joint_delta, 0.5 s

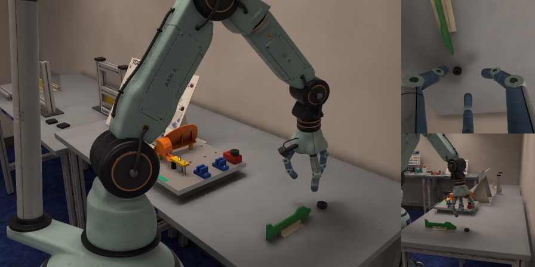R joints 39 20 110 11 36 -76, 372 -306 93, 13 -8 -99, 87 49 7, 68, tips 0 -49 147, 32 19 146, -34 20 147. Torso joints 255. Base. Camera -623 -450 612, 84 39 -38, 43 -90 1

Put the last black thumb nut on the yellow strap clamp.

R526622350466617550473t500514499i489494499m514493498
